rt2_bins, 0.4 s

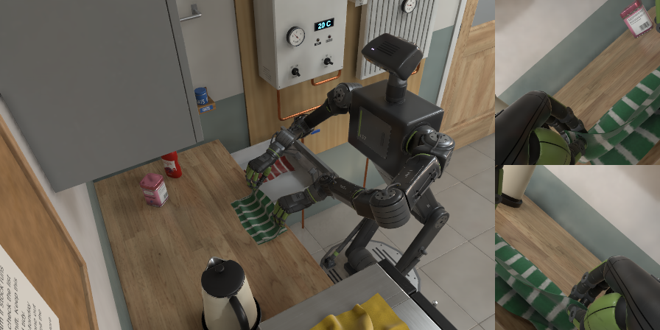R 502 -177 977, 43 11 -90, 87 22 44, 0, tips 17 46 121, 22 57 125, 3 59 126, -12 52 122, -27 54 109. L 505 20 975, 42 -9 -90, -88 21 -43, 0, tips 17 -48 121, 22 -58 126, 4 -54 124, -12 -52 121, -28 -54 109. Base. Camera 939 875 2002, -28 -73 -62, -90 43 -9

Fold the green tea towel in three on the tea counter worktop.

0 139 128 136 127 134 128 255 128 128 128 128 128 128 128 128 128 128 128 128 128 128 128 139 128 136 129 133 128 255 128 128 128 128 128 128 128 128 128 128 128 128 128 128 128 128 128 128
